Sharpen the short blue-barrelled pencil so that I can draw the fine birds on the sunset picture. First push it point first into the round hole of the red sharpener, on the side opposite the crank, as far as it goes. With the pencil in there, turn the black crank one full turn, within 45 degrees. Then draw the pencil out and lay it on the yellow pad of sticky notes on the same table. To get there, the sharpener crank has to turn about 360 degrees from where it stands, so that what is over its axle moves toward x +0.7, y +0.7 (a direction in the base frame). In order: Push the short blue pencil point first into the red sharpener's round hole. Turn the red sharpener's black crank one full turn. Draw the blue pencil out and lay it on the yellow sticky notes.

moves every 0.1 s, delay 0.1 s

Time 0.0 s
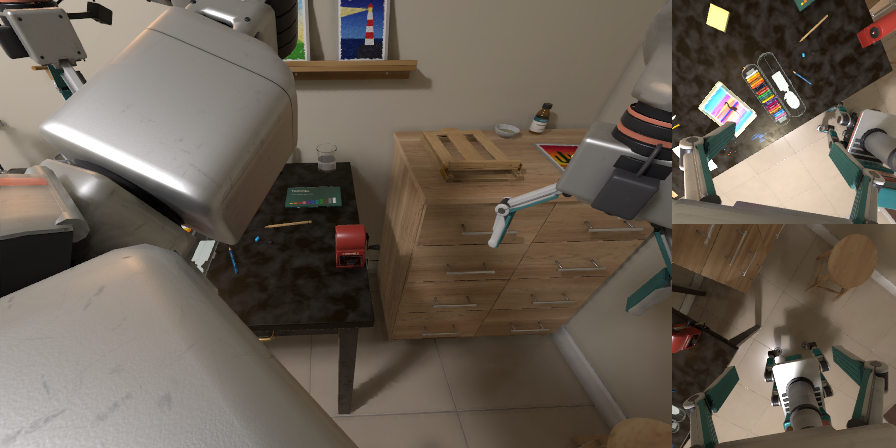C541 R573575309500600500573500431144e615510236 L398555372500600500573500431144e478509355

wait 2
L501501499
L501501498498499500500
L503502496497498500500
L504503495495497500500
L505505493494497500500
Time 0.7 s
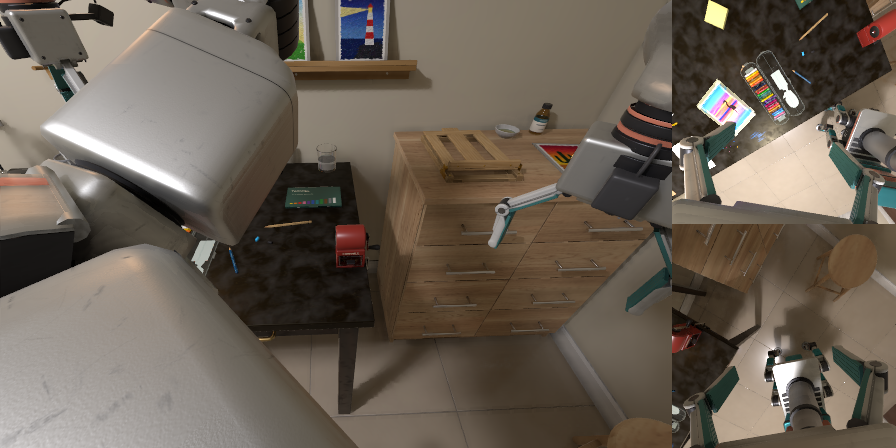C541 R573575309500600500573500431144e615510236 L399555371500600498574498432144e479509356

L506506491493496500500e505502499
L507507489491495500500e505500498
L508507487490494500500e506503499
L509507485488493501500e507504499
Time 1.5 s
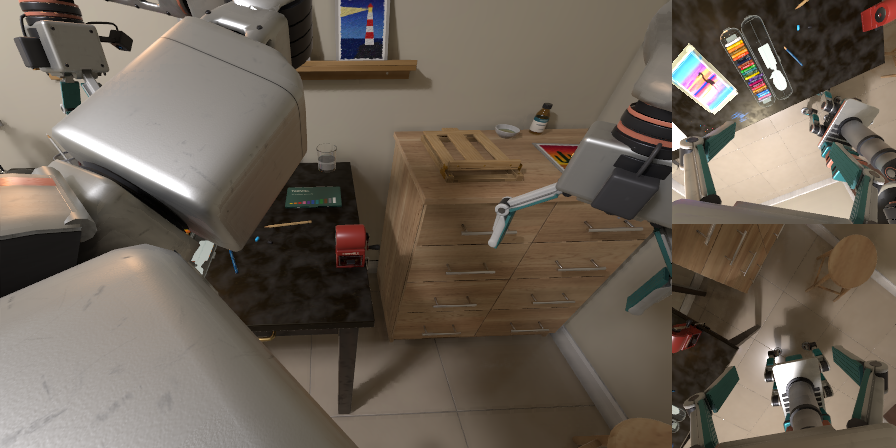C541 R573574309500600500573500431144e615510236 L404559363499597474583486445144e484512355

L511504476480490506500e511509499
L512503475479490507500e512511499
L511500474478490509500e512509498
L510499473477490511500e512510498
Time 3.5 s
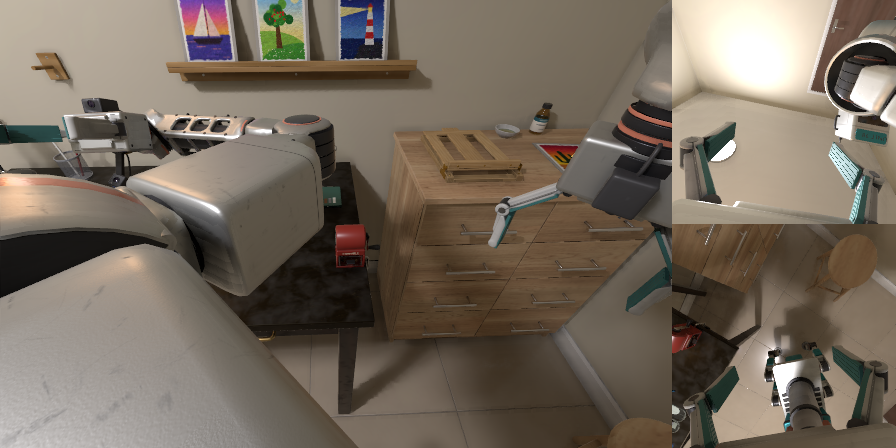C541 R573574309500600500573500431144e615510236 L406535331495454412600493498144e489556359

L496472520458467496500
L495476527459464497500e457560495
L494480532461460499500e454557492
L492485537463457502500e451553490
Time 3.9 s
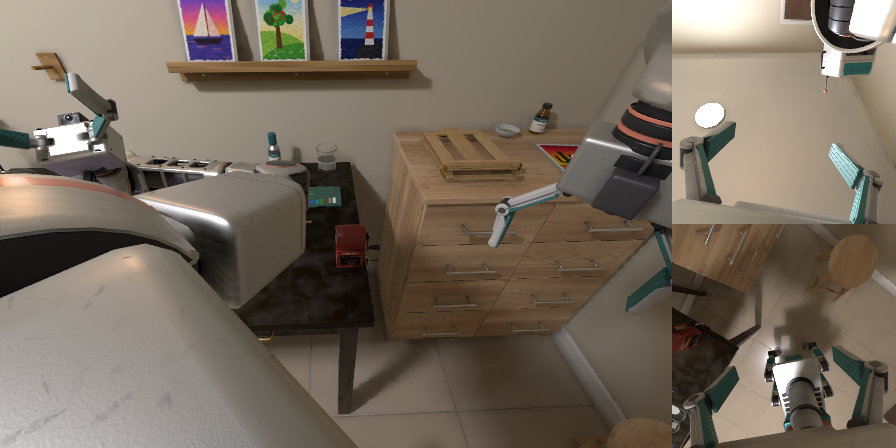C541 R573575309500600500573500431144e615510236 L404526337518419443593496536144e477576359

L490490540465455505500e447551486
L487495541467453508500e445548483
L485499541471452512500e443543480
L486501539475451517500e441539478
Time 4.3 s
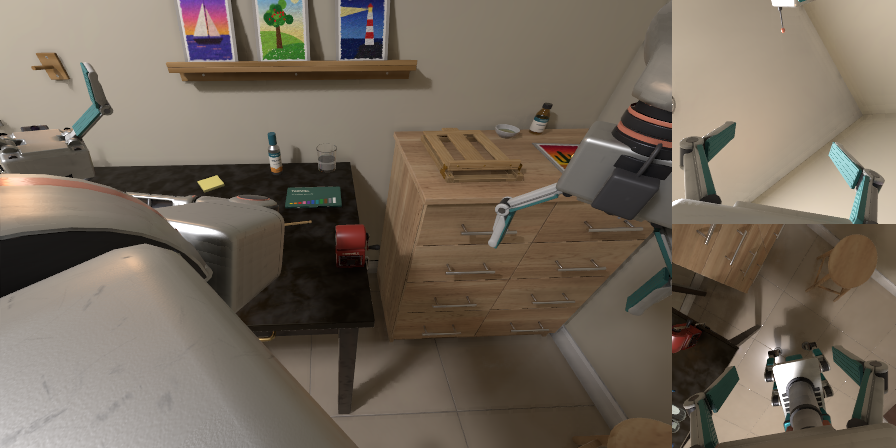C541 R573575309500600500573500431144e615510236 L401522350539408491565521573144e462592356

L489502536480452523500e440534476
L495501533485454530500e440529474
L504500529490458536500e440524472
L515499527496463542500e441519471
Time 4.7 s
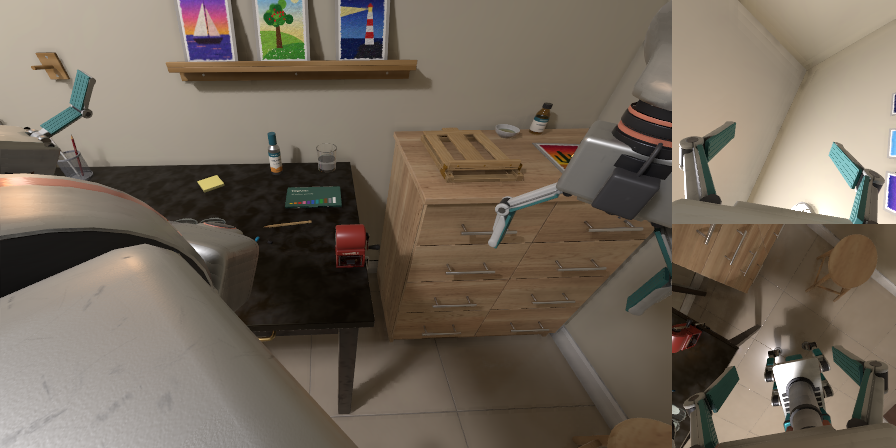C541 R573574309500600500573500431144e615510236 L398523361554423534514548587144e443604349

L527500525501469547500e443514470
L538503524505475552500e444509471
L547509522508482555500e445504471
L552516521510488558500e446500471
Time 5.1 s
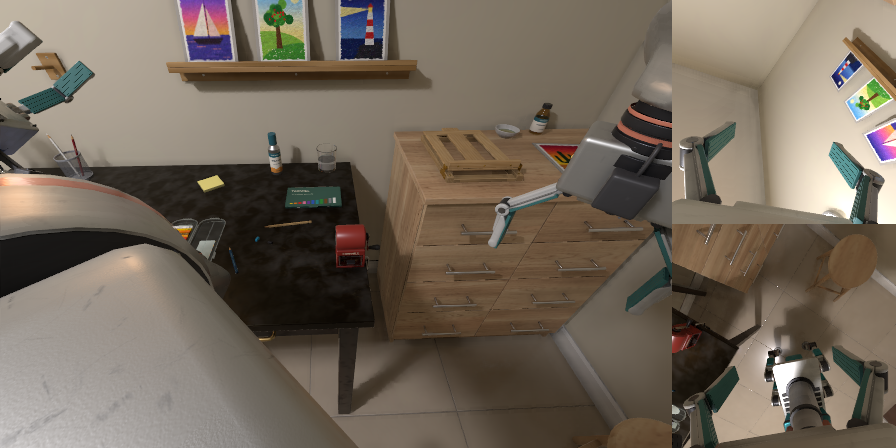C541 R573575309500600500573500431144e615510236 L409523370572460556456535582144e420609338

L555524519511494559500e447495471
L556533517512499559500e448491472
L555541514513505559500e450488473
L552549511513510558500e452484475
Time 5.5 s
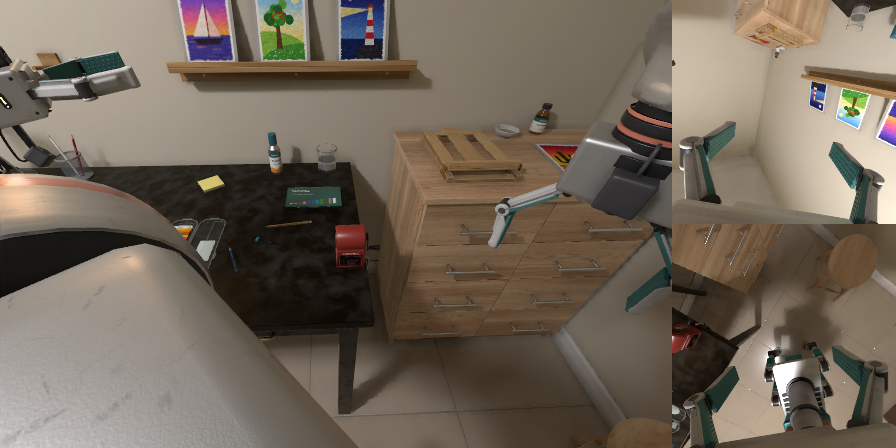C541 R573575309500600500573500431144e615510236 L424530375581497558442496581144e408608331

L549556507513515557500e455480477
L544562502512520555500e457477478
L539567496511525553500e460474480
L535572491509530551500e462470483
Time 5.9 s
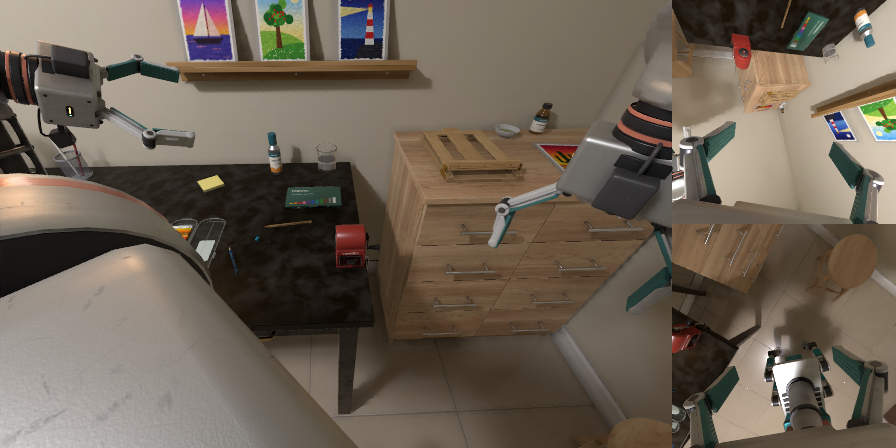C541 R573574309500600500573500431144e615510236 L439547377578540548471455585144e394603324

L531577485507535550500e465467487
L531581479506542550500e468462493
L534580475505549546500e475456505
L538570475504550539500e485457517
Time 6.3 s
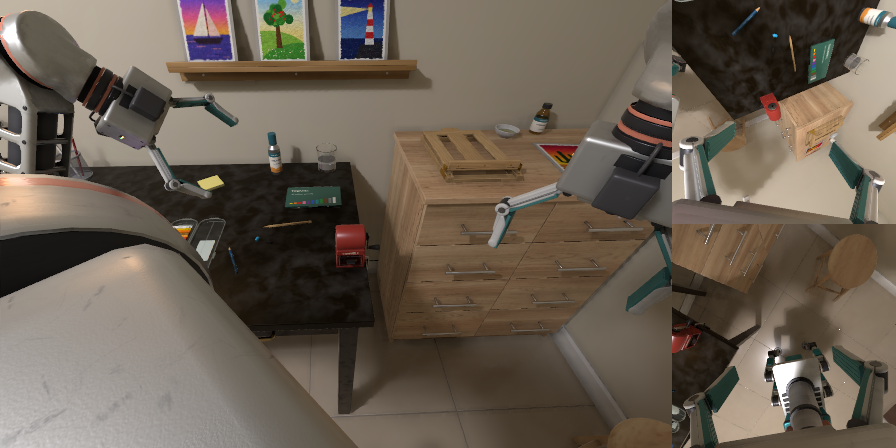C541 R573574309500600500573500431144e615510236 L450571373560576526531448579144e382593319

L542554479503547529500e495460528
L544536485502540519500e504462535
L545522489502533513500e510465538
L543513493502527509500e514465538
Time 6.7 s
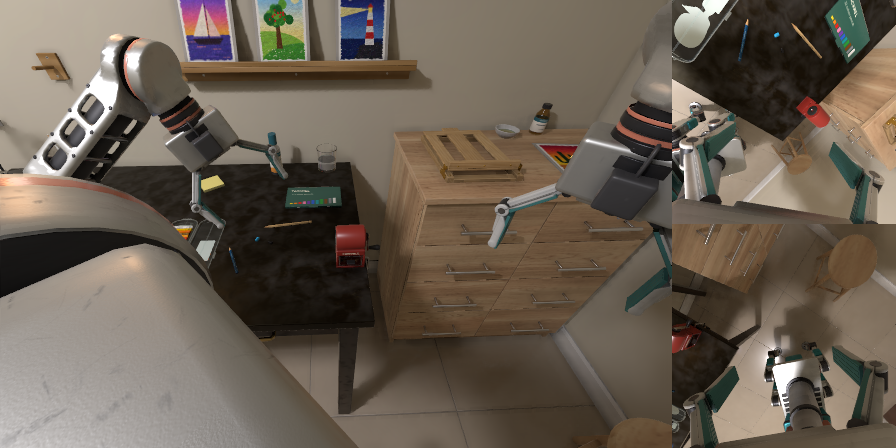C541 R573575309500600500573500431144e615510236 L463588366540592504579464549144e379580326

L539508495503522507500e516465535
L534506496502519506500e513463530
L528506497502516506500e513463526
L522507498502514506500e510461521
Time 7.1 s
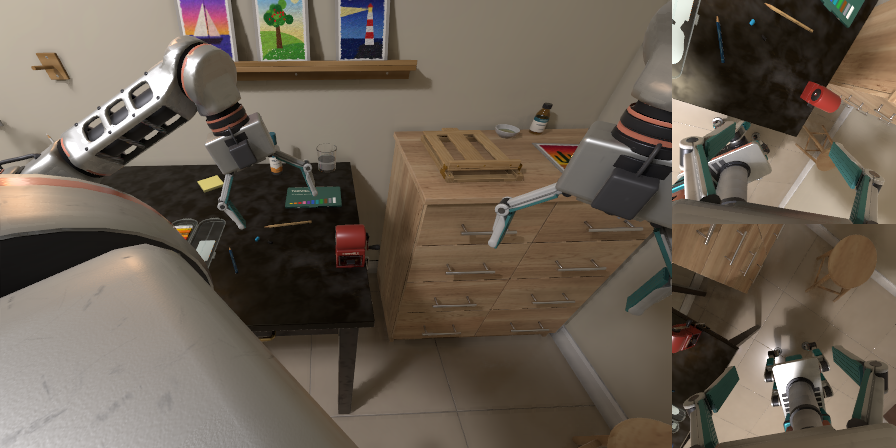C541 R573575309500600500573500431144e615510236 L475592364530595497592472527144e383568338

L516507499502512506500e510462517
L511507501501510506500e507461513
L505507502501508506500e506461510
L500508504501506507500e505461506
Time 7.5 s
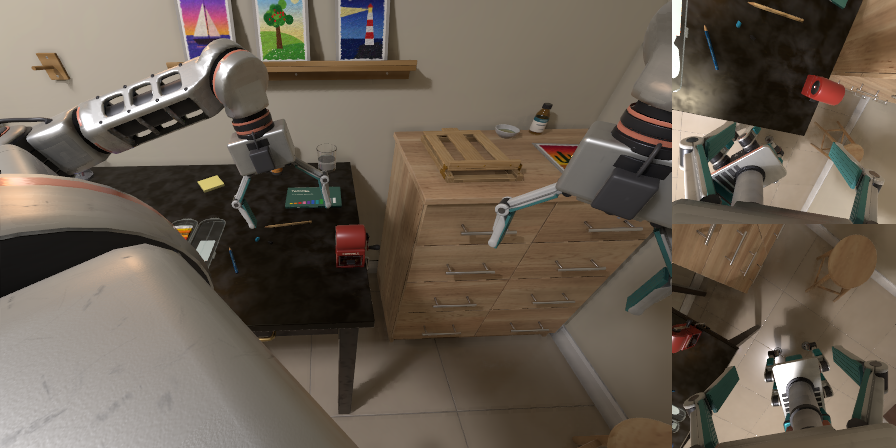C541 R573575309500600500573500431144e615510236 L480595364521598495597480512144e387552345

Re499501500 L495509504501504507500e503462503
L491509506501502507500e503463500
L486508507501500507500e501462497
L482508508500499507500e498464494
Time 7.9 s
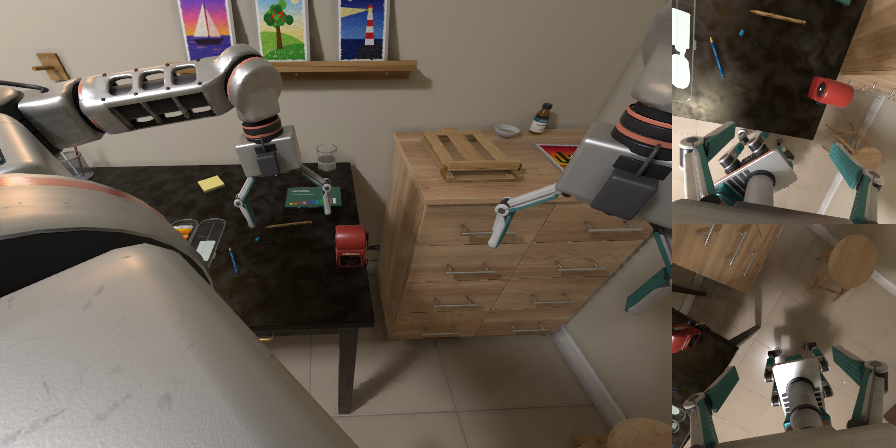C541 R573575309500600500573500431144e615510236 L478598365514599495599487508144e388543346

L479507509500498506500e497465491
L477506510500497506500e496465489
L474504509501496505500e495466486
L473504509501495505500e494469485
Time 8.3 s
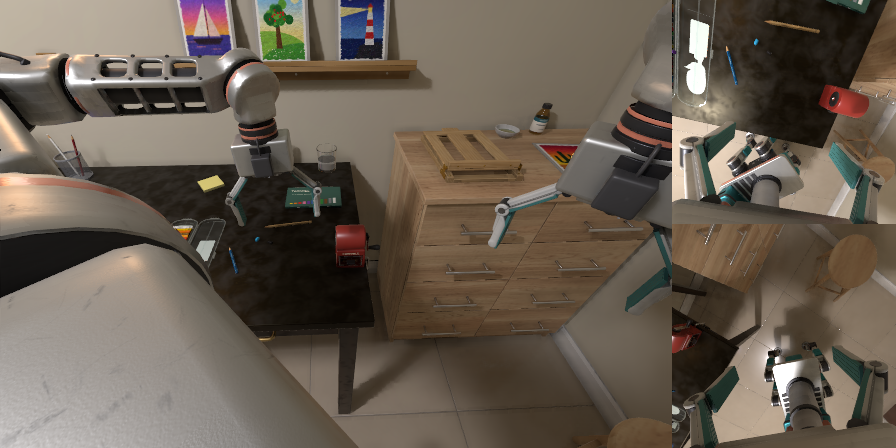C541 R573575309500600500573500431144e615510236 L472600368507600495599494510144e388531344

L472503509501494504500e493471483
L470503509501493504500e494473483
L469502509501492504500e495474483
L469501509501492503500e494476482
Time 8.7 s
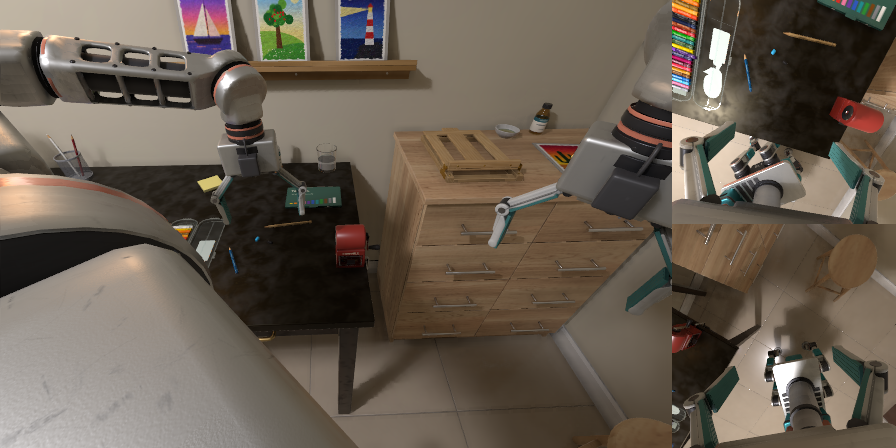C541 R573575309500600500573500431144e615510236 L463601371503600497599498517144e386522339

L470501508500492503500e494478482
L471500507501492502500e494480482
L471500505501492502500e494482482
L472500505501492501500e494484482
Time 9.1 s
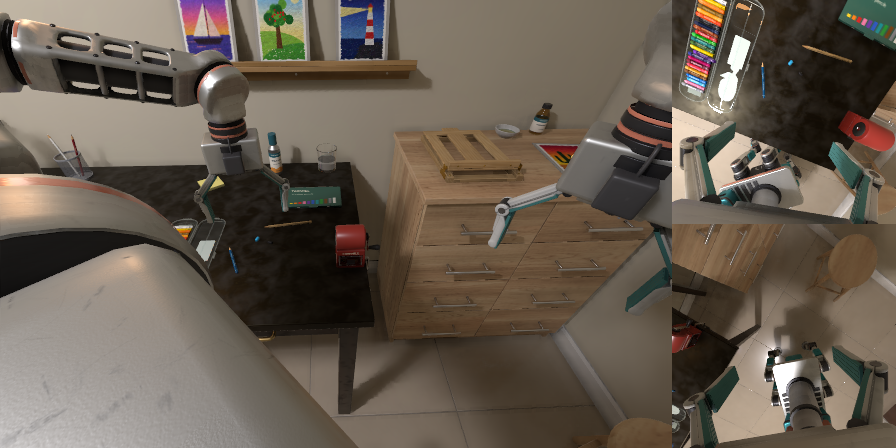C541 R573575309500600500573500431144e615510236 L454601373501600498597500525144e384515333

L473500504501493501500
L474500504501493501500
L476499503501493501500
L478499502501493501500
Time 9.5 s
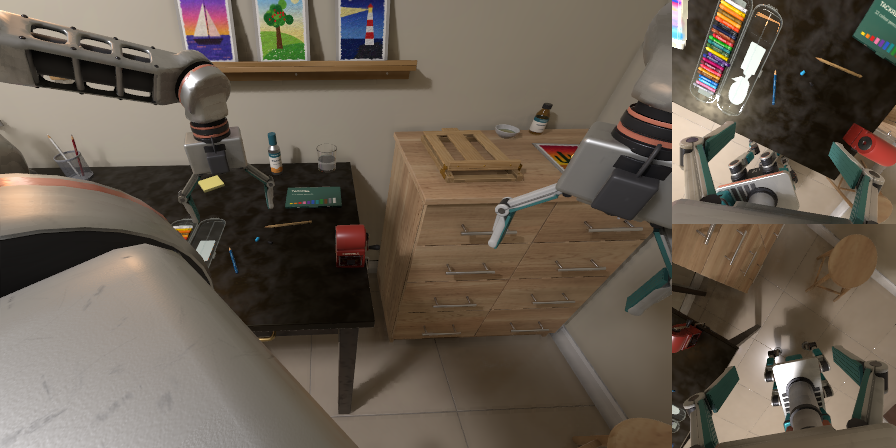C541 R573575309500600500573500431144e615510236 L445601375500600499594501533144e382510328

L480499502501494500500
L482500502500494500500
L484500502500495500500
L486499501500496500500
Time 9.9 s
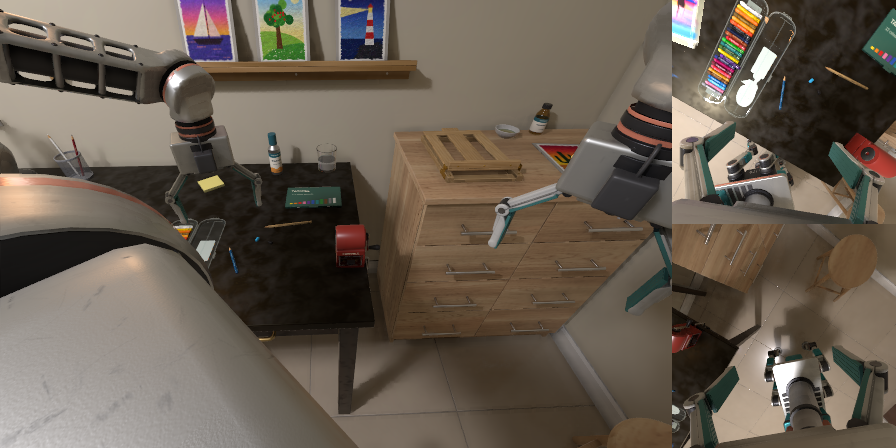C541 R573575309500600500573500431144e615510236 L439601375500600499592500539144e380507323

L488499501501497500500
L490499500501497500500
L492500500
L495500500500498500500
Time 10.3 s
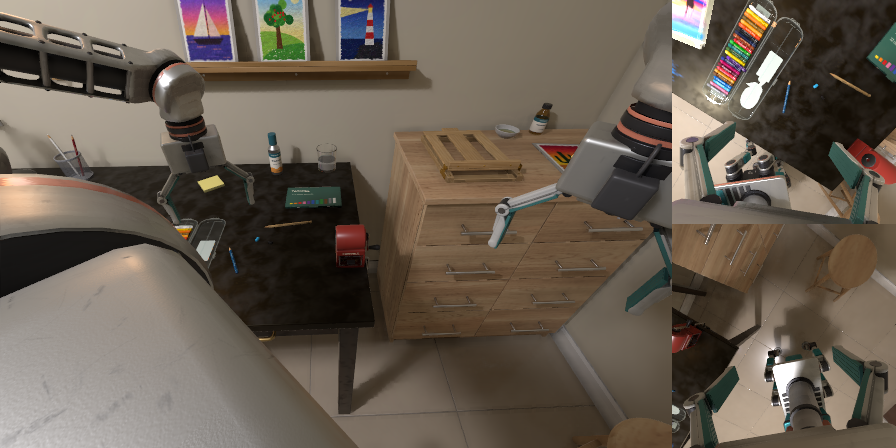C541 R573575309500600500573500431144e615510236 L435601376500600500590500543144e379506320

hold
hold
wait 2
R500503500 L500503500e504497500
R500510500e501504501 L500509500e508497501
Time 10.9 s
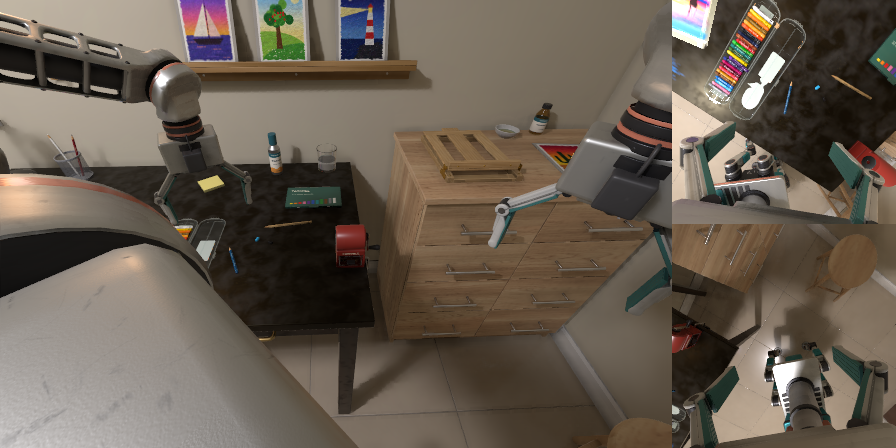C541 R573575309500600500573500431144e615510236 L434601376500600500590500544144e379506319

R501519500499500501500e502511502 L500517500499500501500e511501501
R501528501e505519504 L500526500e514507502
R501536501e508527506 L500534500499500501500e515513503
R501539501499500501500e511532508 L500537500e515515503
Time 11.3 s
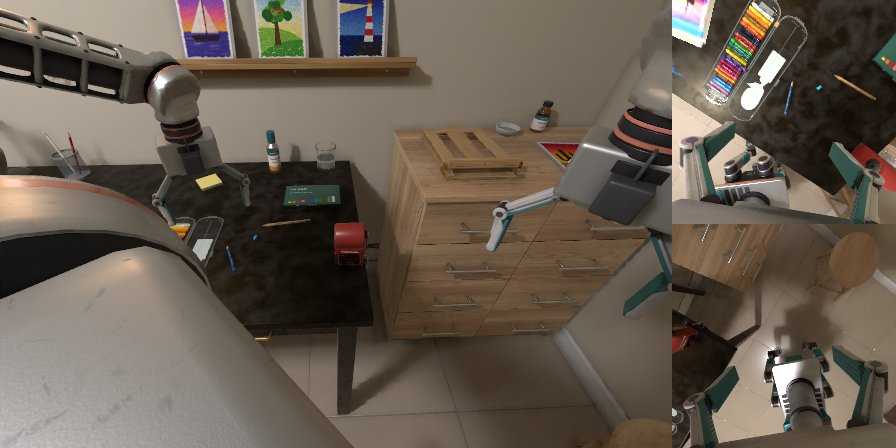C541 R572576308499600499573500432144e614509235 L433601374499600499590501544144e380502319

R501536501e512531508 L500535500e514516502
R500533500e512530508 L500532500e514515501
R500529500e512528508 L500528500499500501500e514515500
R500530500e513530509 L500529500e515516500
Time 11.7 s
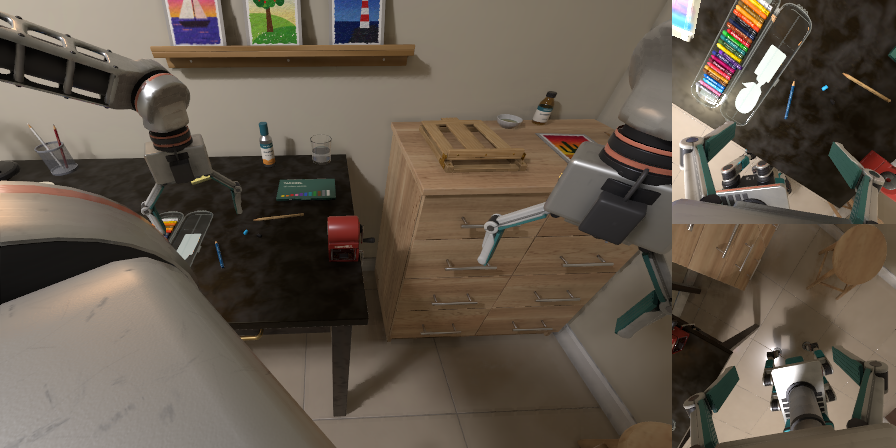C541 R568578304499600499573500431144e614510233 L429603370499600499590502544144e380498315

R500530500e514530510 L500528500e516516499
R500530500e514531511 L500530500e516516498
R500528500e514530511 L500528500e516515496
R500526500e514529511 L500527500e516516495
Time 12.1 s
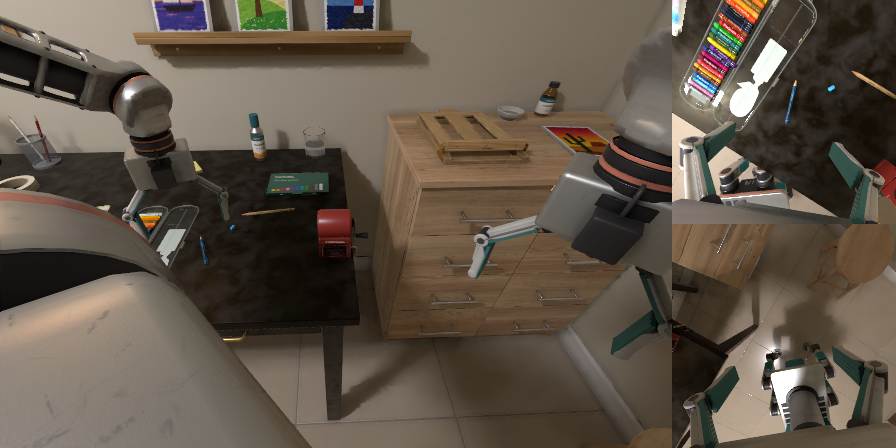C541 R562578298498600499573500431144e612509230 L423602364498600498590503544144e380493309

R500525500e514528511 L500526500501500499500e517516493
R500521499500500499500e513525511 L500523500e517515490
R499513499501500499500e510519509 L500517500501500498500e515513488
R499504499 L500508500501500498500
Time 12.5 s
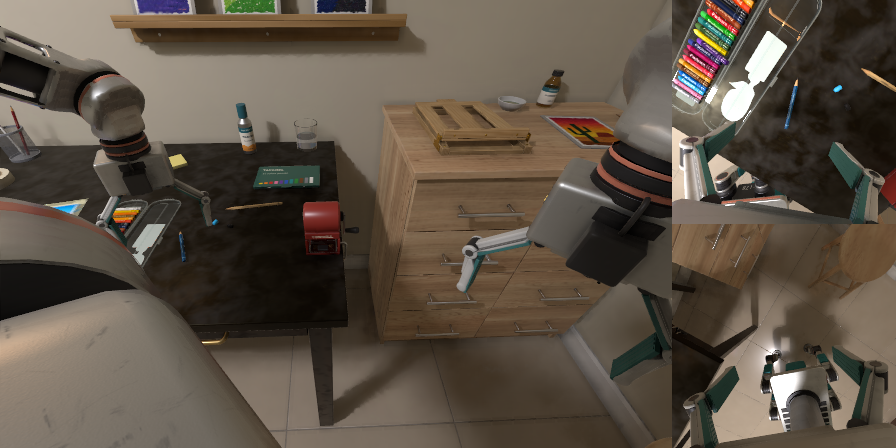C541 R556575291499600499573500431144e610507226 L416600357498600499590502544144e378487300

R499500499501500499500 L500503500501500499500
L500500500
R499501499
hold
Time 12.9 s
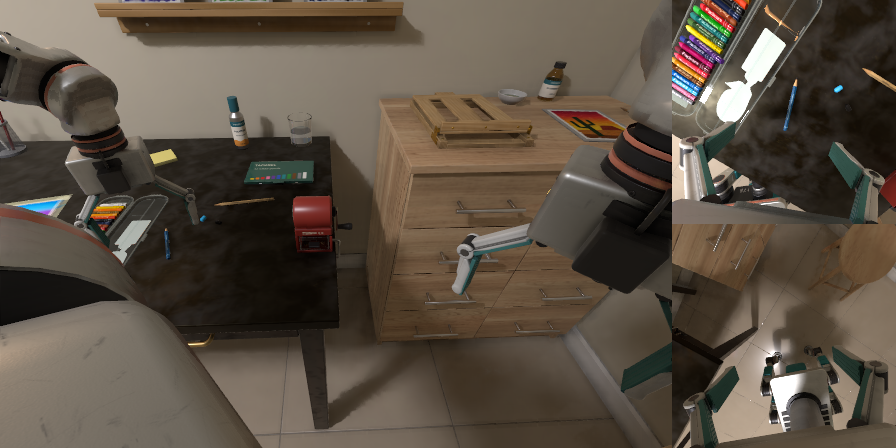C541 R552570287500600500573500432144e608504224 L413597353500600500590500544144e377484293

hold
hold
L499503500500500500460e497505501
L499506501500500500460e494508502
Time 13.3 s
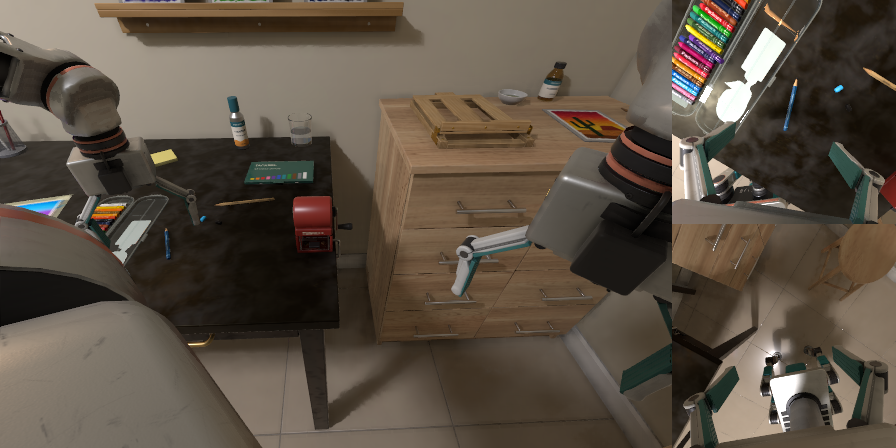C541 R552571287500600500573500432144e608504224 L413597353500600500590500544144e377484294

L500509502500499500460
L500509502500499500460
L500508501500499500460
L500506500500500500460
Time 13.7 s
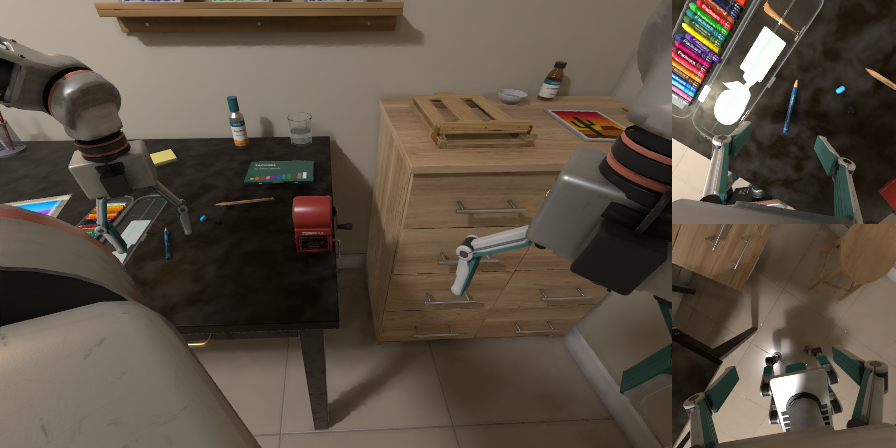C541 R552571287500600500573500432144e608504224 L413599354500600500590500544102e376486295

L500504500500500500460
L500502500500500500460
hold
hold
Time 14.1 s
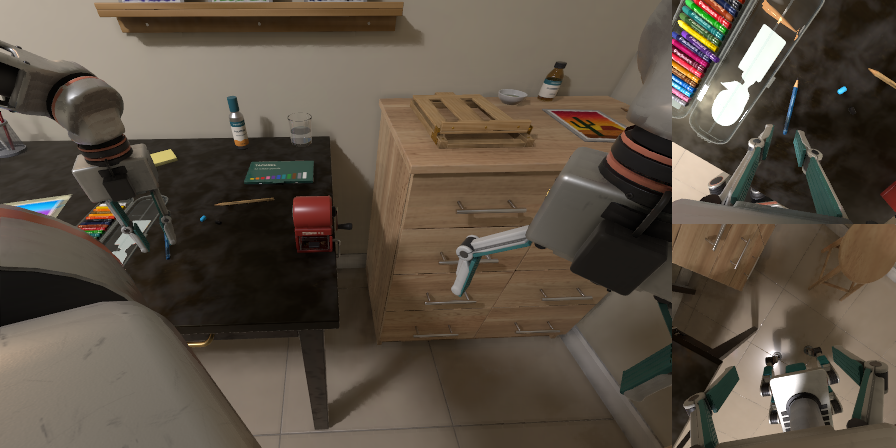C541 R552571287500600500573500432144e608504224 L413600354500600500590500544024e376486296

hold
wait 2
L501512501
L502522502500499500500
L502527502
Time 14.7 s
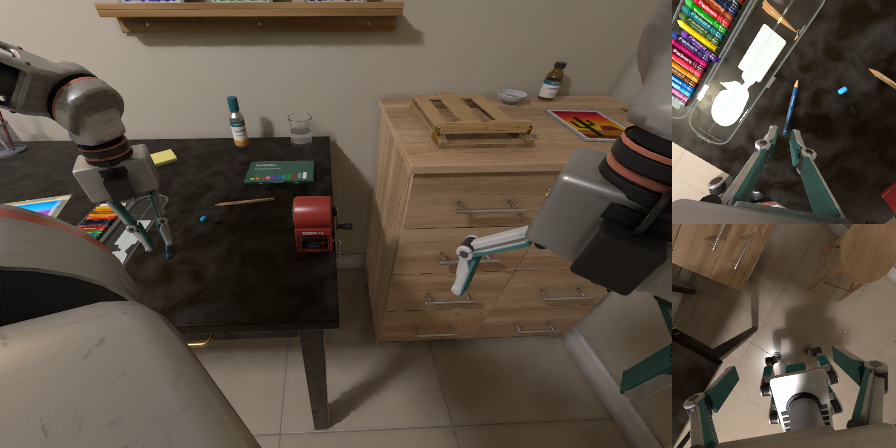C541 R552571287500600500573500432144e608504224 L413601354500600500590500544022e376487296

L502524502
L501516501
L501510500
hold
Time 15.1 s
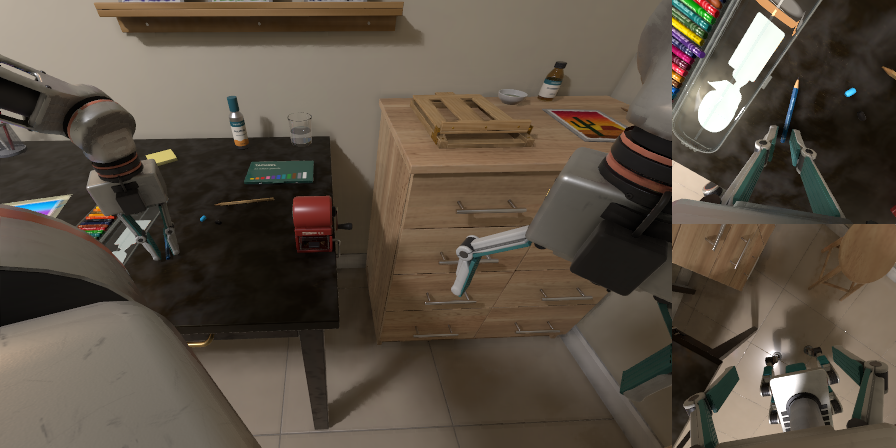C541 R552571287500600500573500432144e608504224 L414608354500600500589500545022e375490301

L499503500
L499503500500500500490
L499503500500500500490
L499503500500500500490
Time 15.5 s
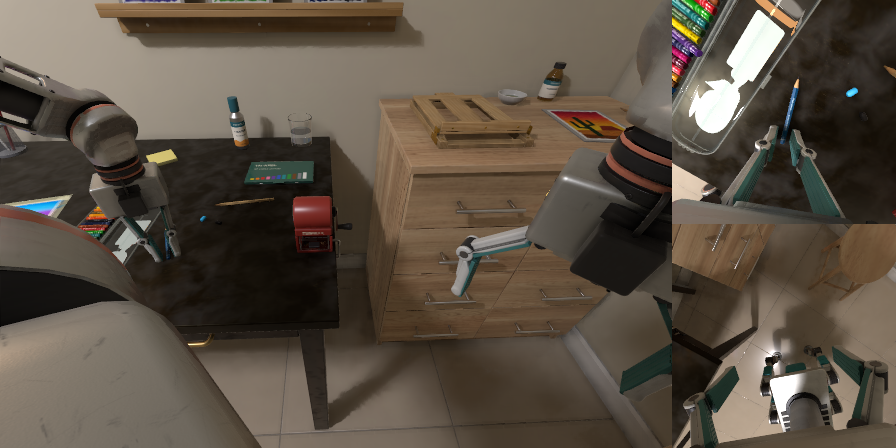C541 R552571287500600500573500432144e608505224 L414609355500600500589500545019e375490302

L500502500500500500487
hold
hold
hold
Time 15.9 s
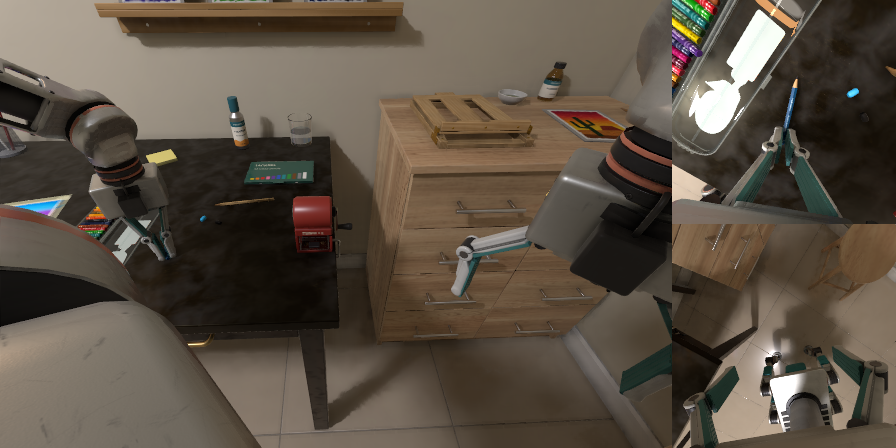C541 R552571287500600500573500432144e608504224 L414609354500600500589500545006e375490302

hold
R493503511503502502491 L502492500
R486507523506504505473 L503482501500497500500
R477512539510506509500 L506474502500480500500
R471516551513508512460 L509472503500461500500
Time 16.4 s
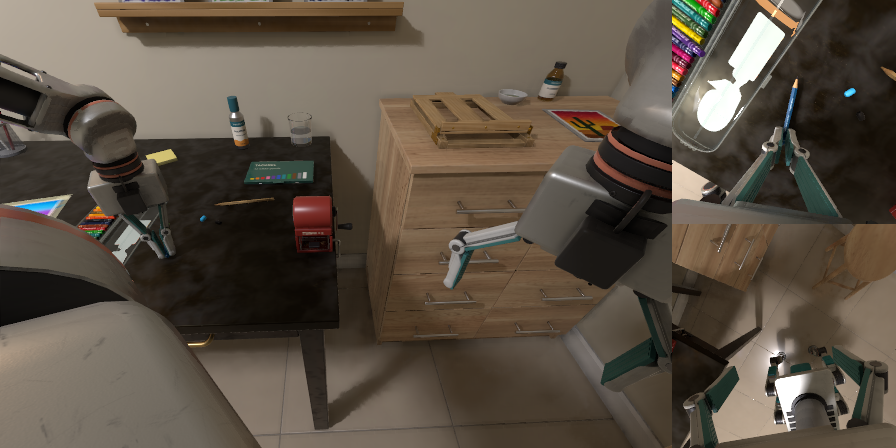C541 R550572290497600503571504430144e608506225 L414607354500600500588500547006e376489301

R466518559516510514460 L512475503500445500500e503493493
R463520563518511516460 L515478504500437499500e500499496
R462520564520512517460 L517481505500433499500e498502500
R462521565521513518460 L519483505500432499500e496507504
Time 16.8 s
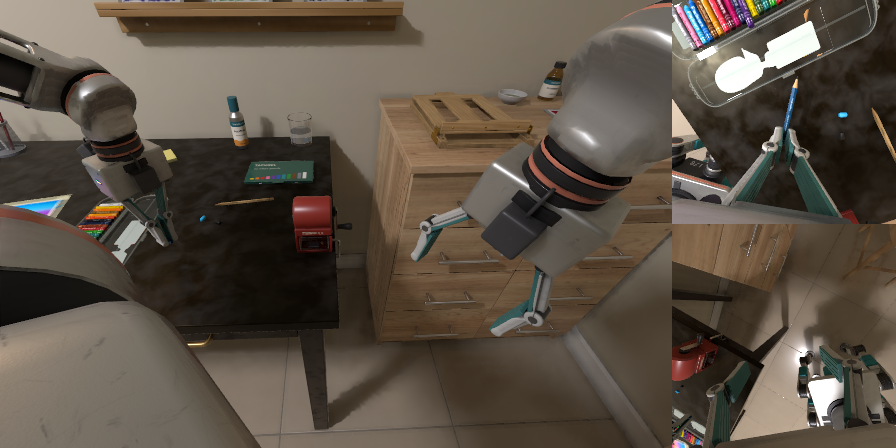C541 R539578308485597520562525425104e607516232 L418599355500600500550500587006e377486298

R463522565522514520460 L521485506500431500500e499504508
R464523564524515521460 L522487506500431500500
R466523562525516522460 L524488506500431500500
R468522558526516523472 L525490506500431499500
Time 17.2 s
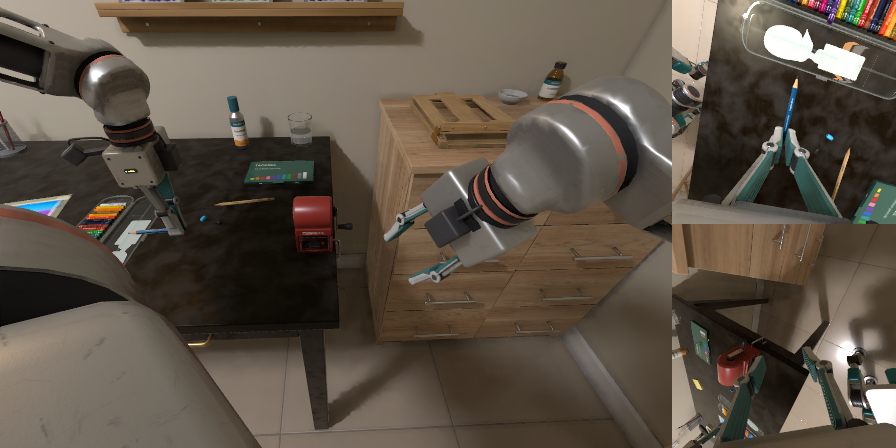C541 R528585329471585544543553426058e606532238 L424594357500600500478500598006e377487300

R471521553527516523500 L526492506500431499500e510499515
R474520546527516523500 L526493507500430499500e506504517
R479518536524514520500 L527494507500430500500e507504518
R483514527519511516500 L527495507500431500500e512499518
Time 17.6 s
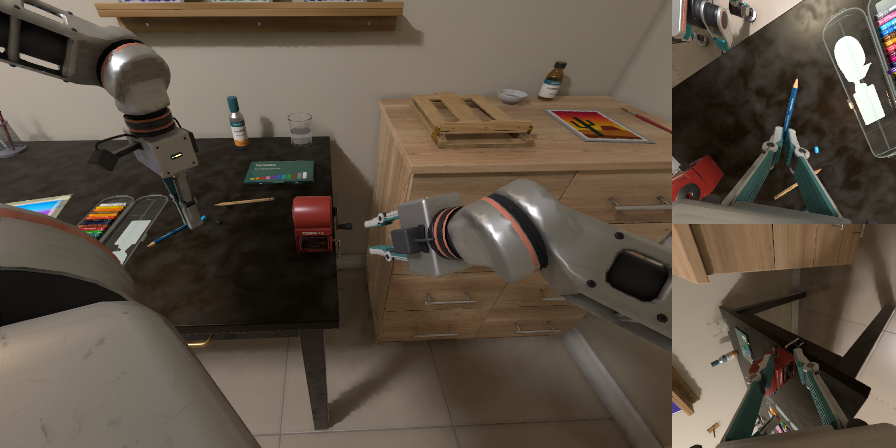C541 R520592345464562570515578439035e604554240 L432591359500600500418500557006e380486305

R488512519513507510500 L526496506500431500500
R492510514 L526497506500431499500
R495508509 L525498505500431499500
R497505506501501501500 L525498505500431499500e512500516
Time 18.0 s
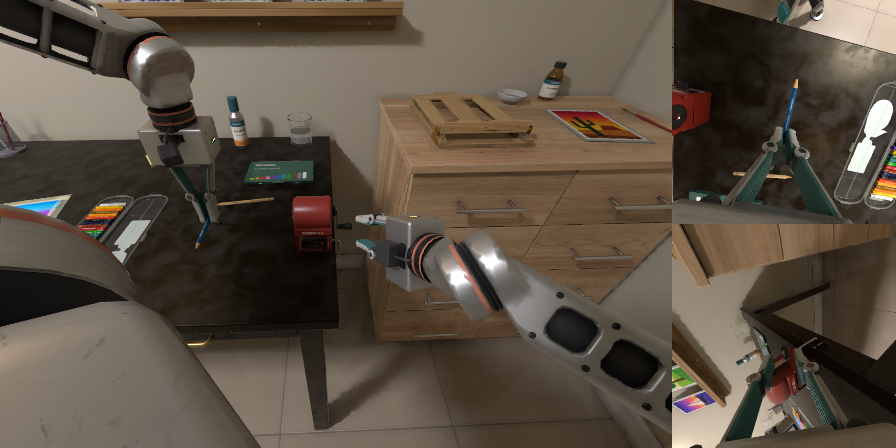C541 R516595351463548580502586449035e600570240 L440590361500600500401500486006e385485310

L524499505500431499500e510502516
L522499505500431500500e511501514
R500501500 L520500504500430500500
L518500503500432500500e509501511
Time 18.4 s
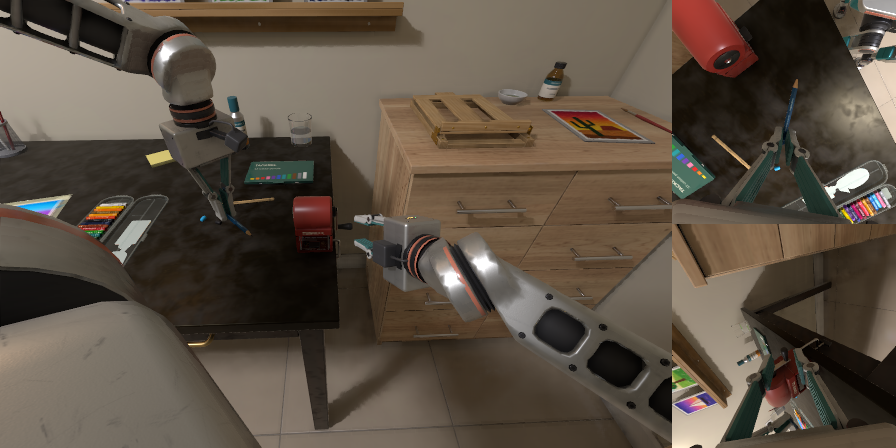C541 R516596353464547580501586450035e598572240 L449589363500600500444500417006e391484316

L514500502500441499500e504503509
L510500501500453499500e502503507
L509500501500470499500e504501505
L510500500500484500500e506500505
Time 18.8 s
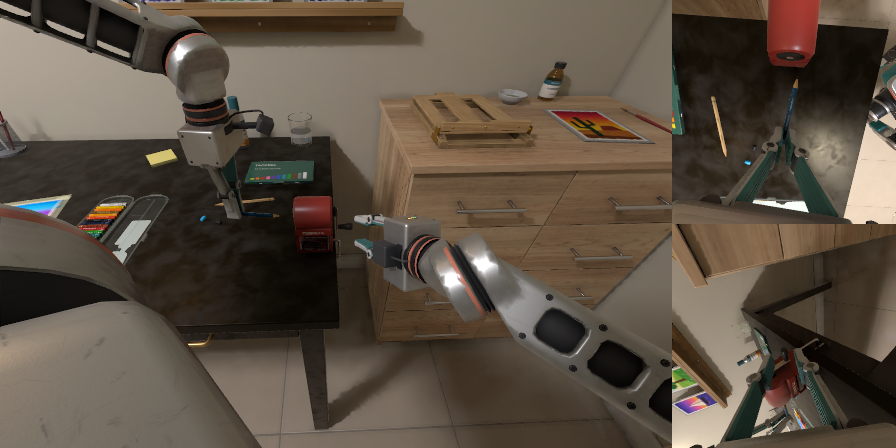C541 R516596353464547580501587450035e599572240 L452589363500600500493500400006e392485318

L509500500
L506500500
hold
hold
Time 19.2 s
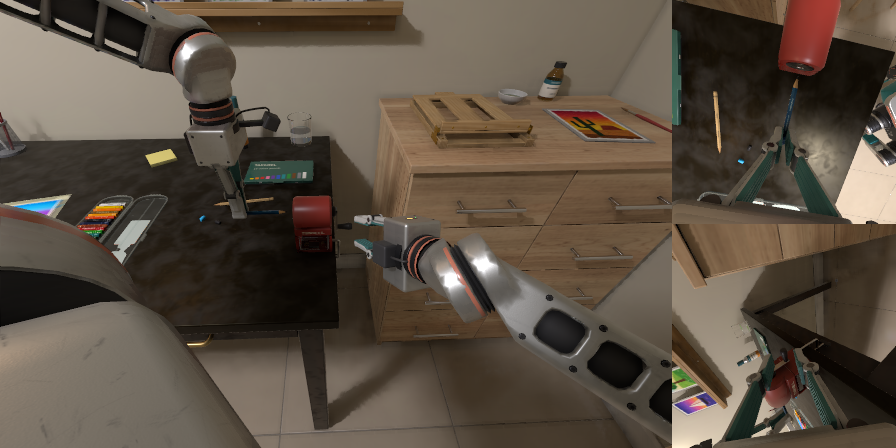C541 R516596352464547580501586450035e598572240 L455589363500600500502500400006e394484319

hold
R500500500
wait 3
L506499500
L512499500
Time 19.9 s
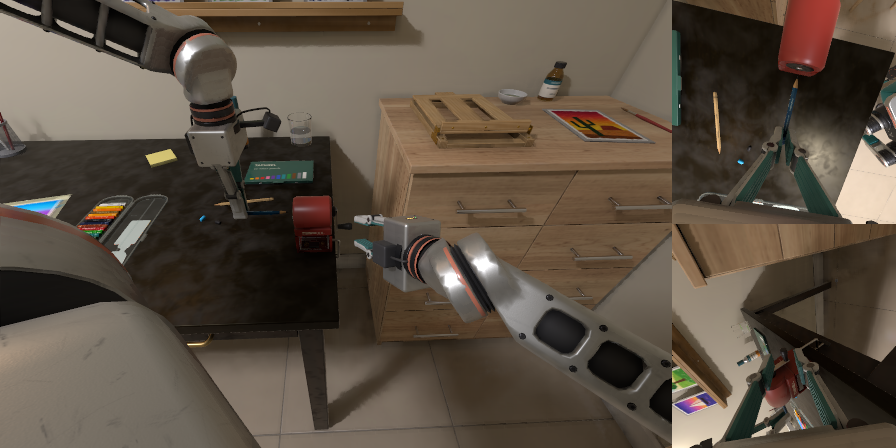C541 R516596352464547580501586450035e598572240 L455589363500600500502500400006e394484319

L517499500
L517500500
L515500500
L512500501
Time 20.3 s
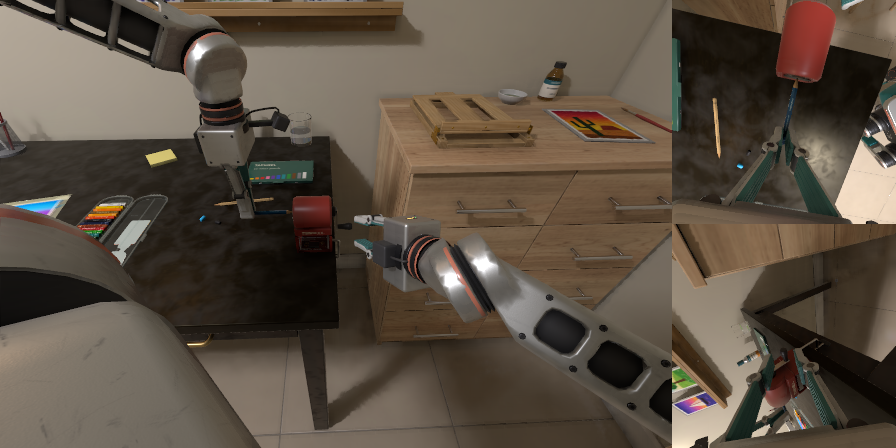C541 R516596352464547580501586450035e598572240 L459589363500600500502500400006e397484322

hold
L505501501
hold
L502502500
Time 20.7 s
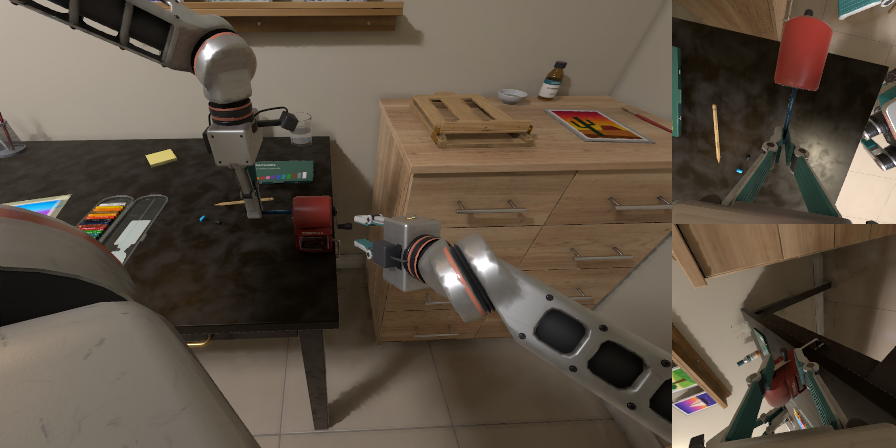C541 R516596352464547580501586450035e598572240 L462589363500600500502500400006e399484323

hold
hold
hold
hold
